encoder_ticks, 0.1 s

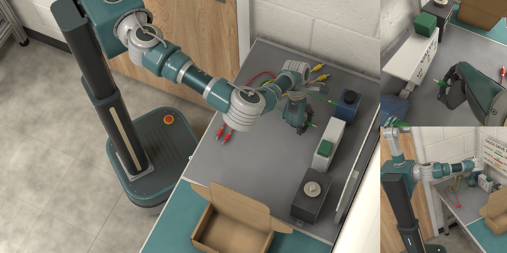R joints 80 67 -113 92 -114 80 11, 457 -459 36, 40 -14 -90, -81 -52 -28, 3, tips 18 34 106, 18 58 108, 7 46 62, -10 44 56, -23 42 51. Torso joints 747. Base. Camera -145 -1154 1845, 13 44 -89, 88 -46 -10
2955,2808,763,3099,748,2955,2175,3,18,34,106,18,58,108,7,46,62,-10,44,56,-23,42,51,747,0,0,2048

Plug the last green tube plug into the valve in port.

2957,2809,765,3071,748,2943,2131,0,20,45,100,21,46,101,7,46,63,-10,44,56,-22,42,50,747,0,0,2048
